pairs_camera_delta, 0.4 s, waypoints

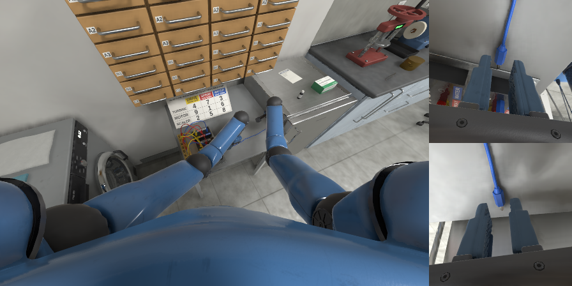R 368 -126 939, 27 34 90, -49 -75 44, 24. L 78 17 856, -22 60 77, 49 75 -44, 24. Base. Camera 794, 0 -50 -86

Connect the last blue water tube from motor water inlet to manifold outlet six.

R: position x=+0 y=+18 z=+28 rotation rx=+0.0 ry=+0.7 rz=+0.2 | L: position x=+0 y=+16 z=+28 rotation rx=-0.2 ry=-0.8 rz=-0.1 | base forward=+0 left=+0 turn_left=+0.0
